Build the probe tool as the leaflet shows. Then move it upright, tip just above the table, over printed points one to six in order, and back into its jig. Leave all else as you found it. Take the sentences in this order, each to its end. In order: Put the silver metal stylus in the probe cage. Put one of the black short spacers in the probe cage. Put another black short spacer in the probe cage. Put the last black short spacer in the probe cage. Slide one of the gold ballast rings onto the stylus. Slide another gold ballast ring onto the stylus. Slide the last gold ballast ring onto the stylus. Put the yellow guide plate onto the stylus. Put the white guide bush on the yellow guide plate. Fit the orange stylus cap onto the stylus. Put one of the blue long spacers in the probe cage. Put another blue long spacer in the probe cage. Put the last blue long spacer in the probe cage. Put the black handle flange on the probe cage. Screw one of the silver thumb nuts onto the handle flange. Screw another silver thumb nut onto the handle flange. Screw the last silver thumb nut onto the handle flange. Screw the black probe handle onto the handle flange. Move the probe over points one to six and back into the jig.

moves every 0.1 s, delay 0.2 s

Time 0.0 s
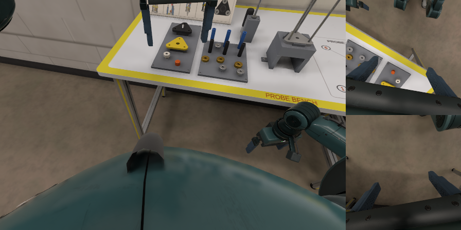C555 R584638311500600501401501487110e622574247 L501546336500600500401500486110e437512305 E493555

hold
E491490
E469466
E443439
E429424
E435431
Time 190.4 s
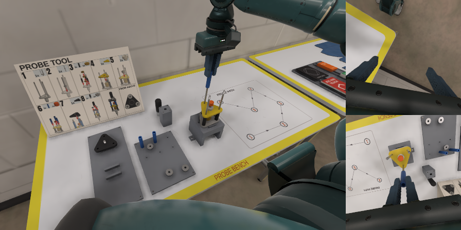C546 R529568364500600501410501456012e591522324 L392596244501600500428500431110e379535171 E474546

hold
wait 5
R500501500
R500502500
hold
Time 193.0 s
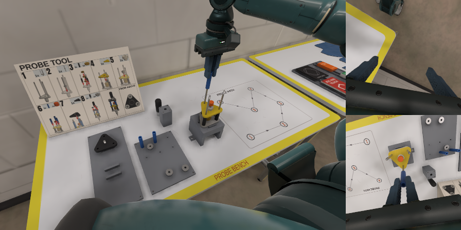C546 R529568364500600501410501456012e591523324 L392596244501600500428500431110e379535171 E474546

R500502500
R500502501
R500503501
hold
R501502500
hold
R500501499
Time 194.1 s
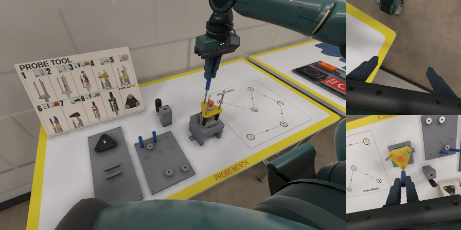C546 R529570364500600501410501456012e592523324 L392596244501600500428500431110e379535171 E474546

R500506500
R500505500
R500505500
R500506500
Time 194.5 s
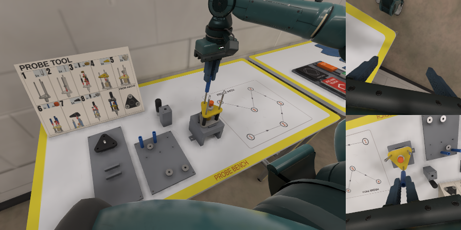C546 R530572364500600501410501456012e592524324 L392596244501600500428500431110e379535171 E474546

R500506500
R500506500
R500506500
R500506500
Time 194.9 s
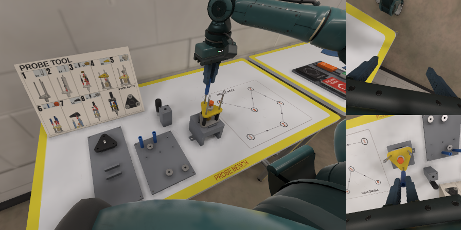C546 R530575364500600501410501456012e592525324 L392596244501600500428500431110e379535171 E474546

R500505500
R500505500
R500506500
R500506500
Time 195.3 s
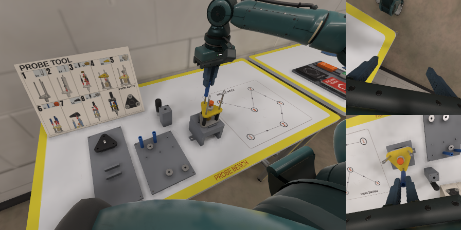C546 R530577364500600501410501456012e592526324 L392596244501600500428500431110e379535171 E474546

R500506500
R500506500
R500506500
R500505500
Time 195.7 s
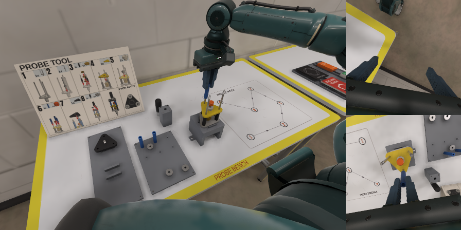C546 R529580364500600501410501456012e592527324 L392596244501600500428500431110e379535171 E474546

R500505500
R500506500
R501506500
R501506499
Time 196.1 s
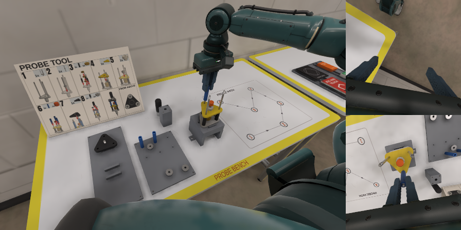C546 R529582364500600501410501456012e592528324 L392596244501600500428500431110e379535171 E474546

R500506499
R500506500
R500505500
R500504500
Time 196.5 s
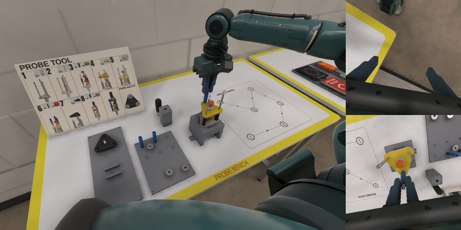C546 R530585364500600501410500456012e593528324 L392596244501600500428500431110e379535171 E474546

hold
hold
R500500500500500500514
hold
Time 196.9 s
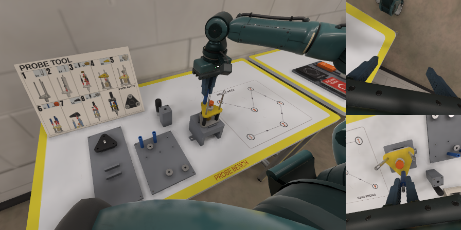C546 R530587364500600501410501456012e592529324 L392596244501600500428500431110e379535171 E474546

hold
hold
hold
hold
